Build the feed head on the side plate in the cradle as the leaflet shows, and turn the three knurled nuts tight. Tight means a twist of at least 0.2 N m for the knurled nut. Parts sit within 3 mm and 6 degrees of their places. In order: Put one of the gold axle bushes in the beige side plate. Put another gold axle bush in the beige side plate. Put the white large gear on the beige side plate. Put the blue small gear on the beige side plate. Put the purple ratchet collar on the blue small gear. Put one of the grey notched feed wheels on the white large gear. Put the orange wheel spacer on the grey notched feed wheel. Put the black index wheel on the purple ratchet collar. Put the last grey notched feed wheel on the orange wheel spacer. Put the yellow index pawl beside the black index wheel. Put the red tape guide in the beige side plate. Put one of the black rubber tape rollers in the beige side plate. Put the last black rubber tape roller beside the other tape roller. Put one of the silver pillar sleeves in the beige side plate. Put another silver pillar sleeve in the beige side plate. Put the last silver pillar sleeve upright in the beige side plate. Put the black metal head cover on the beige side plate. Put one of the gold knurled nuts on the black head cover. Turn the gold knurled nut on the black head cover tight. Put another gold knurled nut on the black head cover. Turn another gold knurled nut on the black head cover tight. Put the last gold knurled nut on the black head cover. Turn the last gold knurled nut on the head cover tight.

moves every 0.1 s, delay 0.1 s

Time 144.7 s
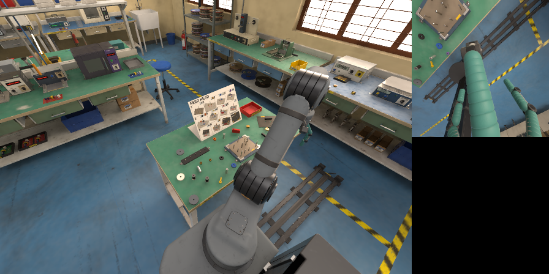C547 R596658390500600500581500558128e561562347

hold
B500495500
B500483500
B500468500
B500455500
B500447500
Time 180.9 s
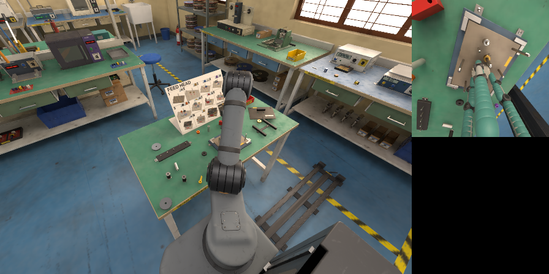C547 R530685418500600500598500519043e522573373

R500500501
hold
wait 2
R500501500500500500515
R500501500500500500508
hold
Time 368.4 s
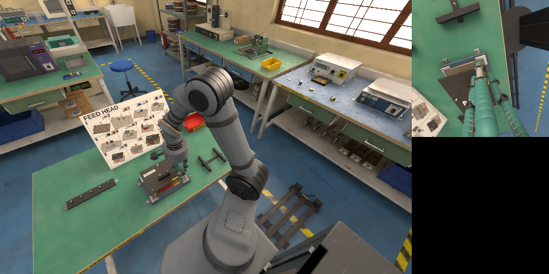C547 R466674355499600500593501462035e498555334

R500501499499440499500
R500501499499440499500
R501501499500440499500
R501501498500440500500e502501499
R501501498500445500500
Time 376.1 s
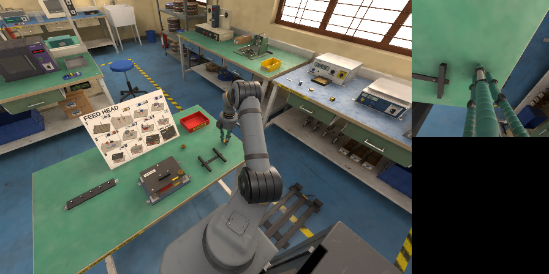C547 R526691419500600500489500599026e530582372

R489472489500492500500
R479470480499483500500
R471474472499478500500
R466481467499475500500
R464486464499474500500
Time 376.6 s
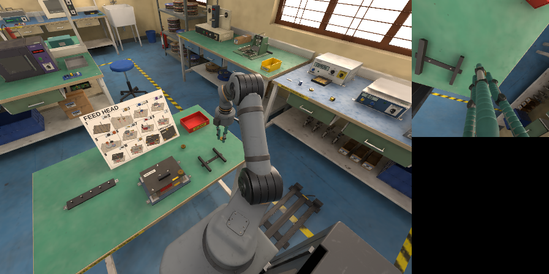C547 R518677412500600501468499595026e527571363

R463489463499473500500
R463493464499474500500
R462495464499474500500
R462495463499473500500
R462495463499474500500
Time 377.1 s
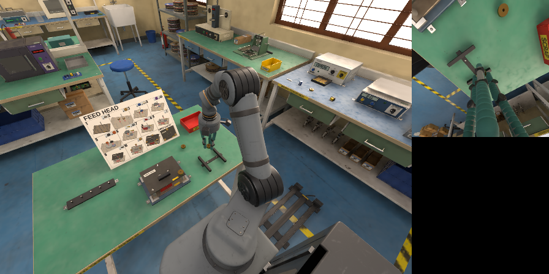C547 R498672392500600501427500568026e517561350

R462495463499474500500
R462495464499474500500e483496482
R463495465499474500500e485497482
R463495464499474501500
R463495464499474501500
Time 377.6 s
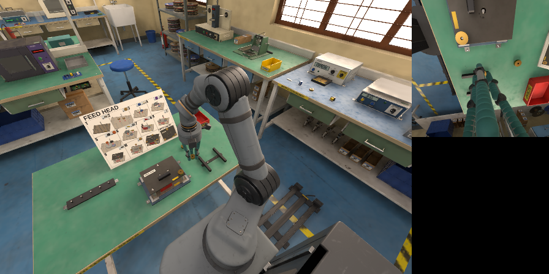C547 R477669372501600501403501525026e508557339

R463496464499474500500
R463496465499474500500
R462495464499474500500
R462496464499474500500
R463498464499474500500
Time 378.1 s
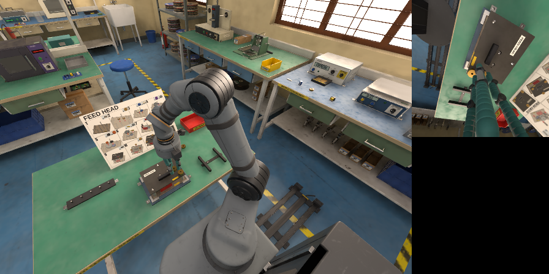C547 R457667353501600500403501475026e497555331

R465500465499475501500
R468502469499477501500
R475505477500483501500
R483508485500490500500
R492508493500495500500
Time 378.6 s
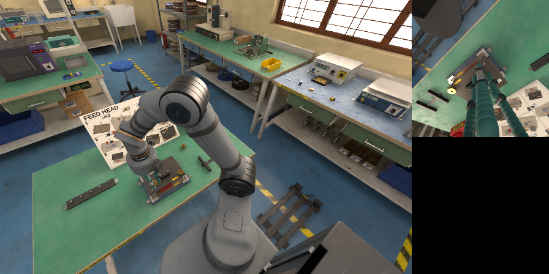C547 R440667336501600500422501437026e484556325

R498507498
R500504500
hold
hold
R500500500
R499501500
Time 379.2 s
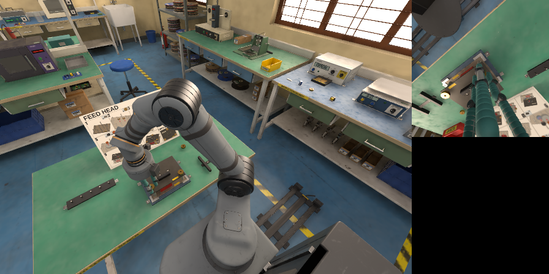C547 R437670334501600500425501434025e481558325

R499503500
R499504500
R500504500
R501504500
R501504500
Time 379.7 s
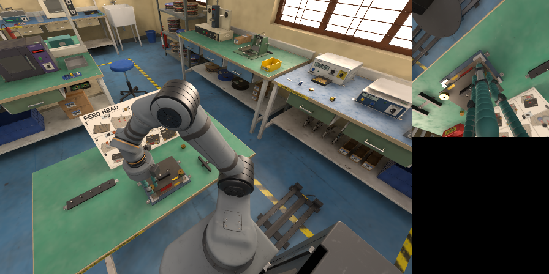C547 R437672334501600500425501434025e480558325

R500504500
R500503500
hold
hold
R500502501500525500500e503503501
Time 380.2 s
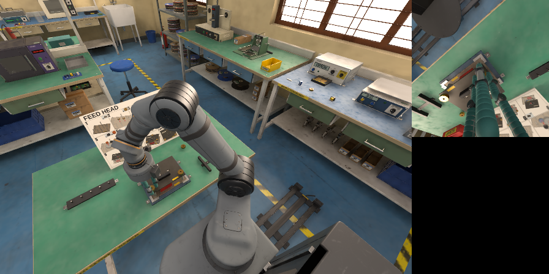C547 R437673334500600500425500434025e479559325

R500502501500550500500
R500502501500558500500
R500502501500560500500
R500502501500561500500
R500502501500560500500
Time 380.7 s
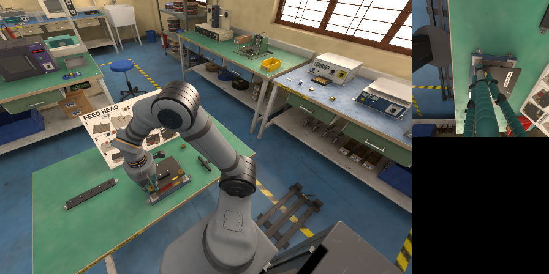C547 R437672334500600500402500519025e480559325

R500502501500560500500
R500502501500560500500e505506498
R500502501500560500500
R500502501500560500500
R500502501500560500500
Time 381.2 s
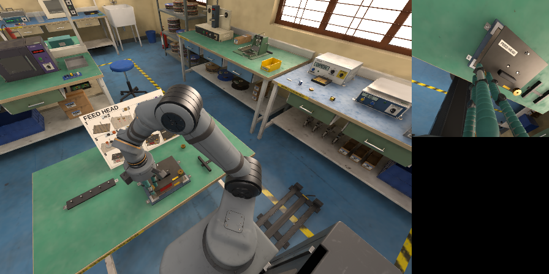C547 R437673334500600500473500596025e481561325

R500502501500560500500
R500502501500560500500
R500502501500561500500
R500502501500560500500e504507498
R500502501500560500500
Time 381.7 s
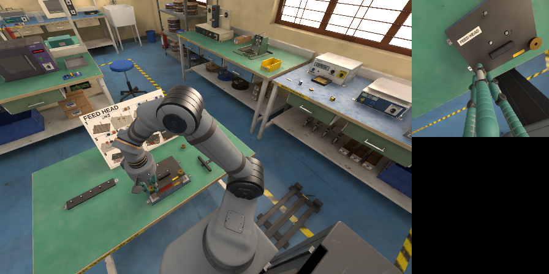C547 R437673334500600500575500566025e482562324

R500502501500561500500
R500502501500561500500
R500502501500560500500
R500502501500560500500
R500502501500560500500
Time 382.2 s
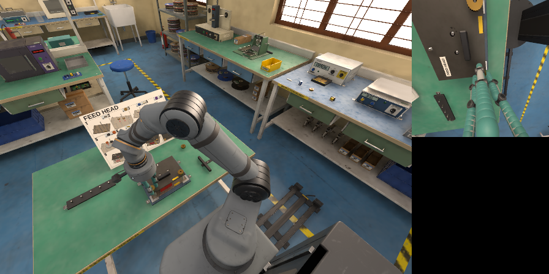C547 R437673334500600500592500461025e484564324

R500502501500560500500
R500502501500561500500e502507498
R500502501500560500500
R500502501500560500500
R500502501500552500515
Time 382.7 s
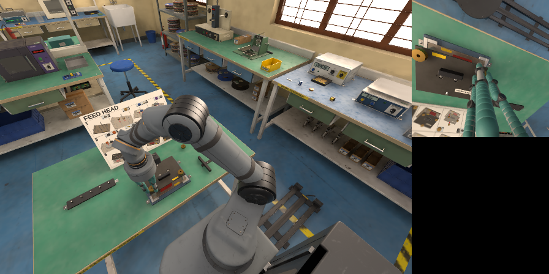C547 R437673334500600500517500401025e485567323

R500502501500510500510
R500501500500466500500
R500500500500445500500
R500500500500440500500
R500500500500441500500e498499501
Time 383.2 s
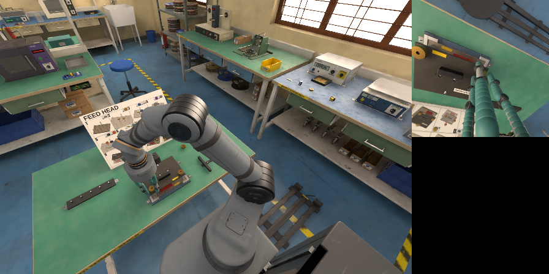C547 R437674334500600500532500405036e485566323

R500500500500441500500
R500500500500441500500
R500500500500440500500
R499500500500440500500
R500500500500440500500
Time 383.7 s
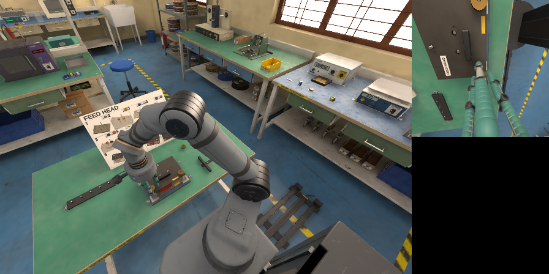C547 R437674334500600500599500488036e484564323

R500500500500441500500
R500500500500441500500e498500501
R500500500500441500500
R501500500500441500500
R500500500500441500500
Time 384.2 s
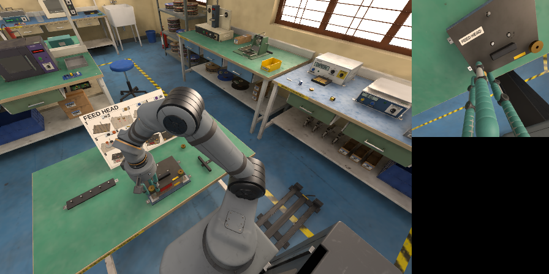C547 R437673334500600500555501583036e482563324

R499500500500440500500
R500500500500440500500
R500500500500440500500
R500500500501441500500e499500499
R500500500501441500500
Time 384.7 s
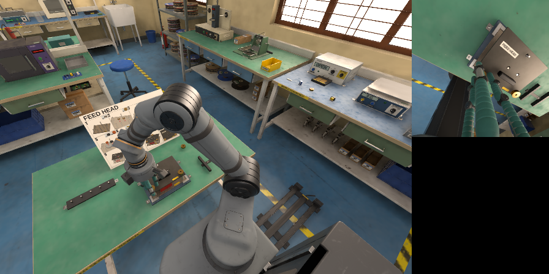C547 R437673334500600499449501586036e481561325

R501500500500440500500
R500500500500440500500
R500500500500441500500
R500500500500440500500
R500500500501440500500
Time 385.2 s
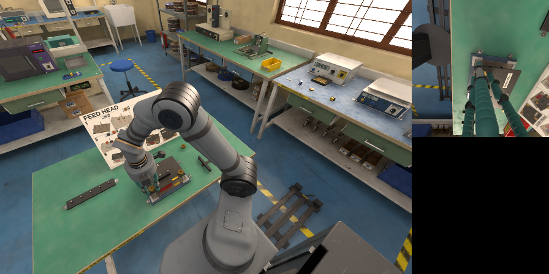C547 R437673334500600499400500492036e480560325

R500500500501444500500
R500500500500466500500
R500500500500488500500
hold
R500500500
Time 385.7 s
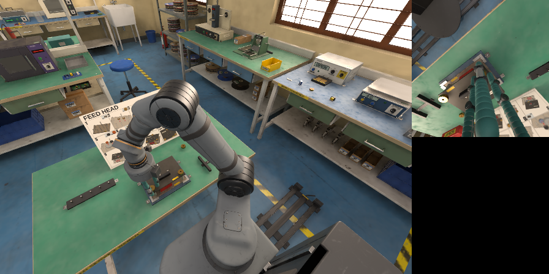C547 R437673334500600500425500433036e479559325

R500500500500504499482
R500500500500525499500
R500501500500547500500
R500501500500558500500
R500500501500559500500
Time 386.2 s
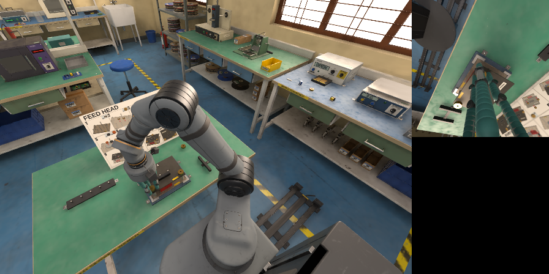C547 R437673334500600500403500475027e479559325

R500500501500559500500
R500500501500559500500
R500500501500560500500
R500500501500560500490
R500500501500560500500
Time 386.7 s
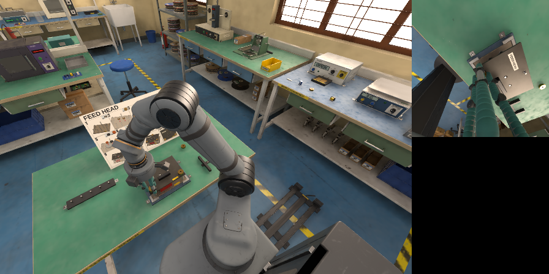C547 R437673334500600500435500576025e479559325

R500500501500560500500
R500500501500560500500
R500500501500560500500
R500500501500560500500
R500500501500559500500
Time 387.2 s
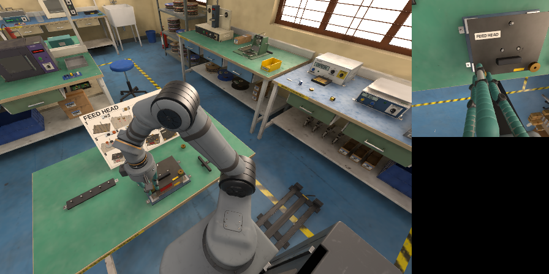C547 R437673334500600500540500592025e480559325

R500500501500559500500e511515495
R500500501500560500500
R500500500500559501500
R499500501500559500500
R499500501500559500500
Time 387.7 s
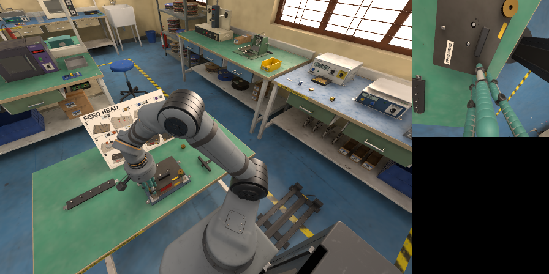C547 R437674334500600500600500505025e483564324

R499500501500560500500
R499500501500559500500e504506498
R499500501500559500500
R499500501500560500500
R499500501500560500500
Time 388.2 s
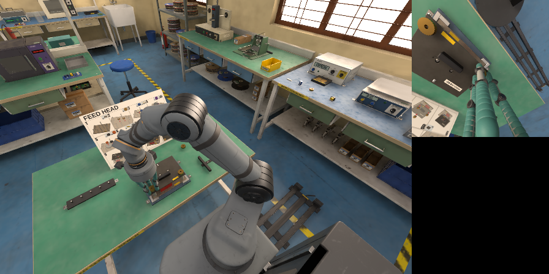C547 R437674334500600500548500412025e484566323

R499500501501560500500
R499500501500552500515
R499500501500510500510
R499500500500465500500
R500500500500445500500e498499501
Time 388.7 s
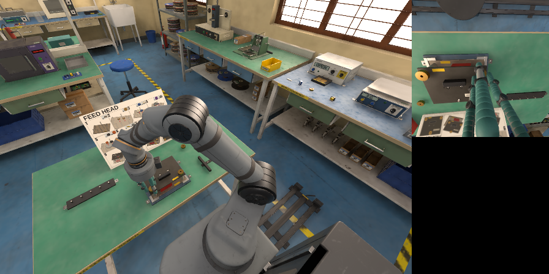C547 R437674334500600500489500401035e485567323

R500500500500441500500
R501500500500440500500
R500500500500440500500
R500501500500440500500
R500500499500441500500
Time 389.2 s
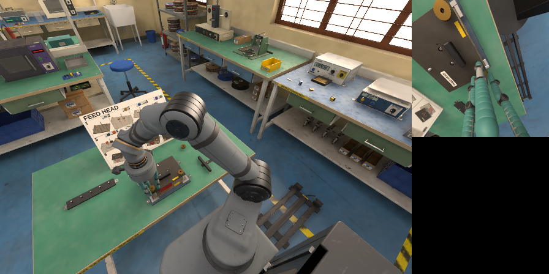C547 R437674334500600500584500446035e484565323

R500500500500441500500
R500500500500441500500
R500500500500441501500e501499500
R500500500500440500500
R501500500500440500500
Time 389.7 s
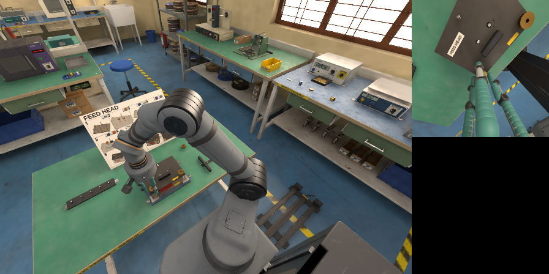C547 R437674334500600500586500551035e483563324

R499500500500440500500
R499500500500441500500
R500500500500441500500
R501500500500440500500
R500500500500440500500e500500500
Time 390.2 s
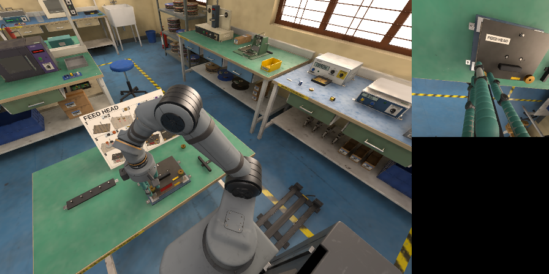C547 R437674334499600500492500600035e481562325

R500500500500440499500
R500500500500441500500
R500500500500441500500
R500500500501440500500
R500500500500441500500
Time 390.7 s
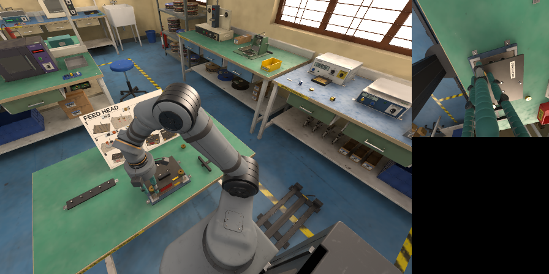C547 R437674334500600499407500536035e480561325

R500500500500440500500
R500500501500440500500
R500500500500445500500
R500500500500466500500
R500500500500487500500
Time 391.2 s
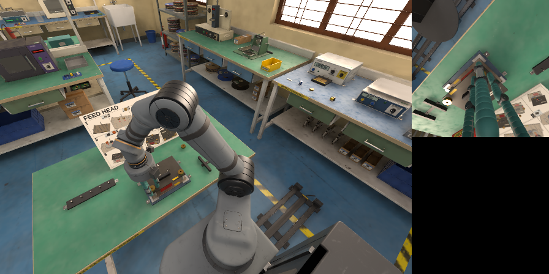C547 R437674334500600499422500437035e479559325

hold
hold
R500500500500526500482
R500500500500550500500
R500500500500560500500
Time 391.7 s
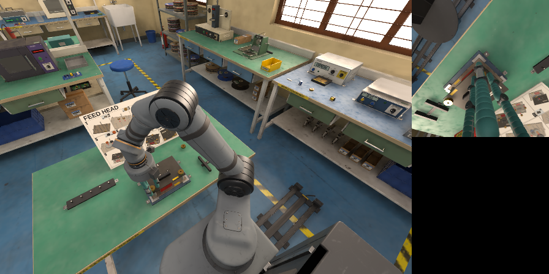C547 R437674334500600499411500454031e479559325

R500500500500560500500
R499500501500560500500
R499500501500559500500
R499500501500560500500
R499500501500560500500
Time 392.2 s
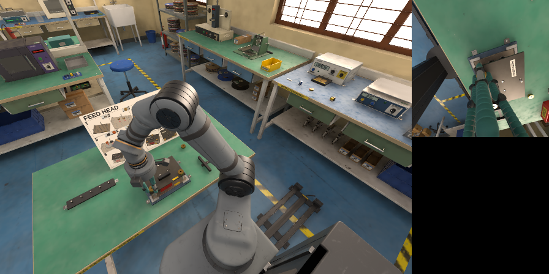C547 R437674334500600500420500560025e479559325

R499500501500559500500
R499500501500560500500
R499500501500560500500
R499500501500560500500
R499500501500559500500
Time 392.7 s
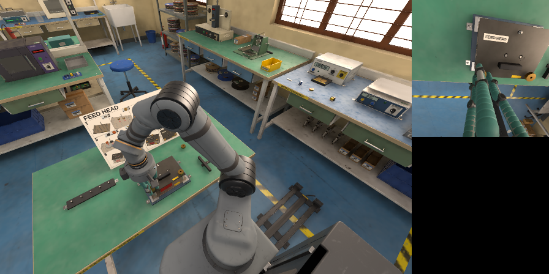C547 R437674334500600500519500598025e480559325

R499500501500559500500
R499500501500560500500
R499500501500559500500e512516495
R499500501500559500500
R500500500500559501500
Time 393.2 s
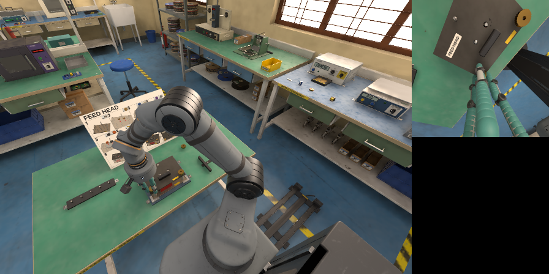C547 R437674334501600500596499527025e482562324

R500500500500560501500
R500500500500559500500
R500500500500559500500
R500500500500559500500e503506498
R500500500500560500500
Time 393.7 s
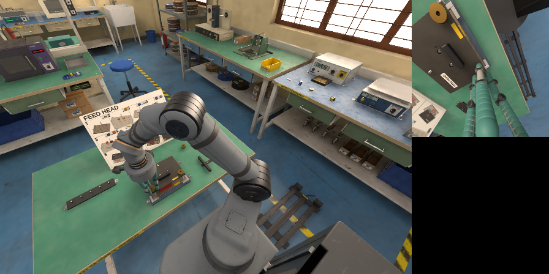C547 R437674334500600500566500425025e483565323

R500500500500559500500
R500500500500560500500
R500500500500551500515
R500500500500510500510
R500500500500466500500
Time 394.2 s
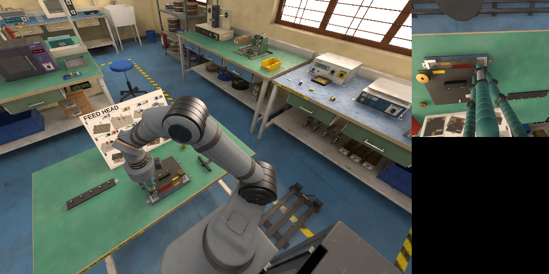C547 R437674334500600500475500403027e485567323

R500500500500444500500e499497501
R499500500500441500500
R500500500500440500500
R500500500500440500500
R500500500500440500500
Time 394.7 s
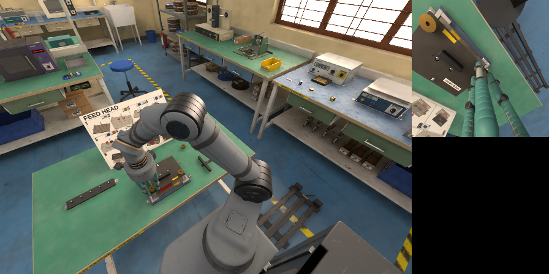C547 R437674334500600500561500421035e484565323

R500500500500441500500
R500500500500441500500e500500500
R500500500500441500500
R501500500500440500500
R500500501500440500500
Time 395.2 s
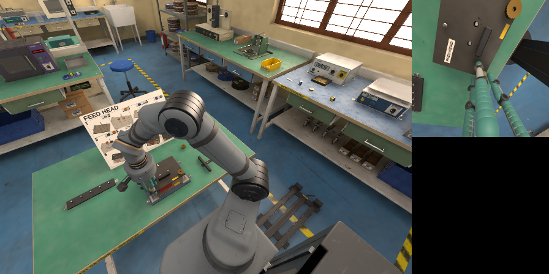C547 R437674334500600500595500531035e483564324

R499500501500440500500
R500500500500440500500
R500500500500440500500
R500500500500441500500
R500500500500441500500
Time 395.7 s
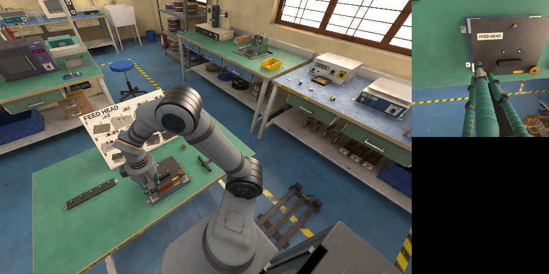C547 R437674334499600500513500599035e482562325

R500500500500441500500
R500500500500441499500e498501500
R500500500501440500500
R501500500500440500500
R500500500500441500500
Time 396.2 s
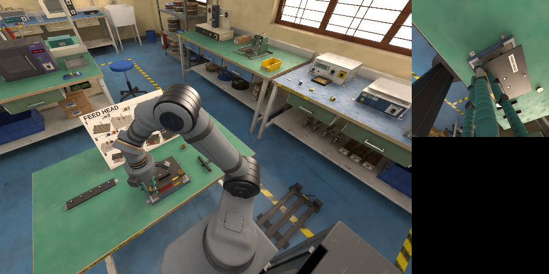C547 R437674334500600500417500555035e481561325

R499500500500441500500
R500500500500440500500
R501500500501441500500
R500501500501446500500
R500500500500466500500
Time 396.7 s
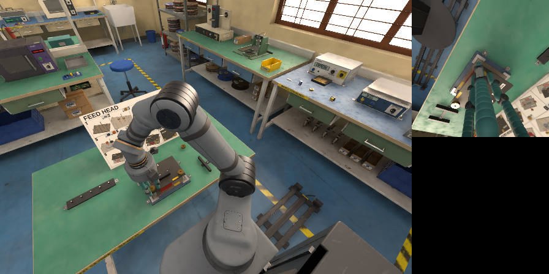C547 R437674334500600500413500450035e479560325

R500500500
R500500500500498500500
hold
hold
R500500500500525500482e502503500
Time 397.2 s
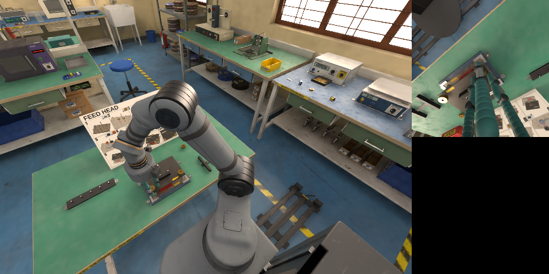C547 R437674334500600500426500433035e479559325

R500500500500550500500
R500500500500560500500
R500499500500560500500
R500500500500559500500
R500500500500560500500
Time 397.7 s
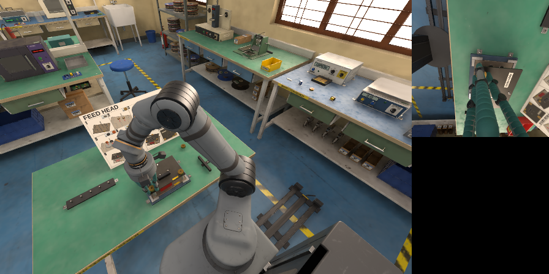C547 R437673334500600500402500519026e480559325

R499500500500560500500
R499500500500560500500
R500500500500559500500
R500500500500559500500
R500500500500559500500
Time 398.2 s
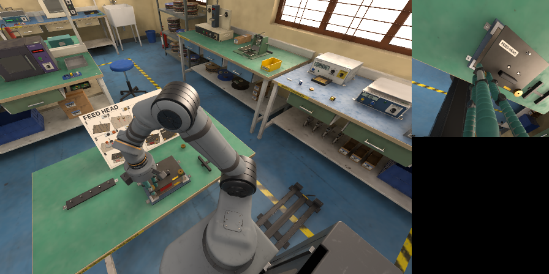C547 R437674334500600500474500596025e480560325

R500500500500560500500
R500500500500560500500e507509497
R499500500500559500500
R500500500500560501500
R499500500500560501500
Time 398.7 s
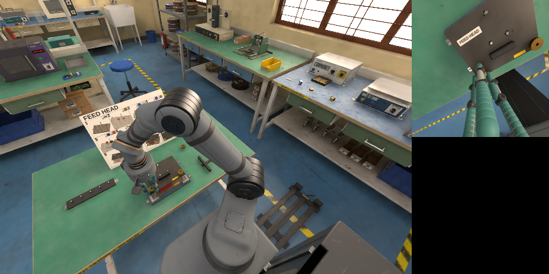C547 R437674334500600500576500565025e481563324

R500500500500559501500
R500500500500560500500e505505498
R500500500500559500500
R500500500501559500500
R500500500501560500500
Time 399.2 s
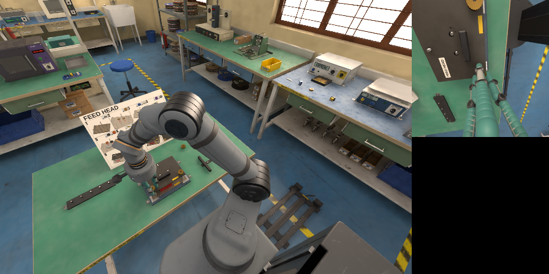C547 R437674334500600500592500461025e483565324

R500500500500559500500
R500500500500559500500
R500500500500560500500
R500500500500560500500e504507497
R500500500500551500514
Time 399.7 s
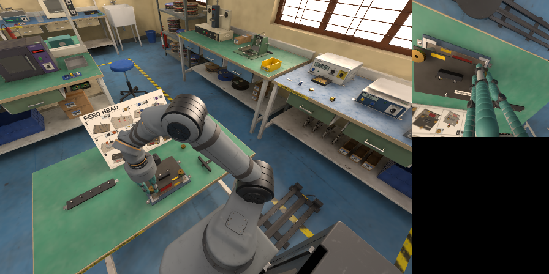C547 R437674334500600500505500400025e484566323

R500500500500510500510
R500500500500466500500
R500500500500445500500
R500500500500441500500
R500500500500441500500
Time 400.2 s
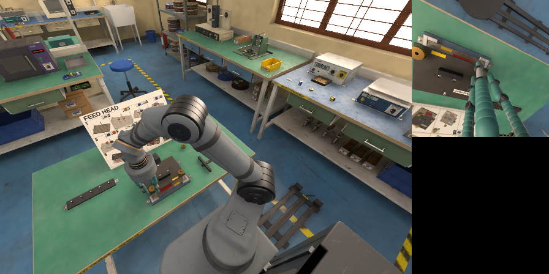C547 R437674334500600500532500405035e484567323

R500500500500440500500
R500500501500440500500
R500500501500441500500e499499501
R500500500500441500500
R500500499500440500500
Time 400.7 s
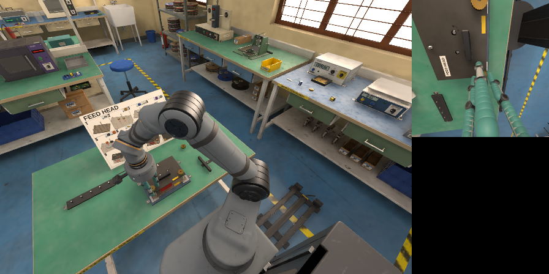C547 R437674334500600500599500487035e483565324

R500500500500441500500
R499500500500440500500
R500500500500441500500
R500500500500440500500
R500500500500441500500
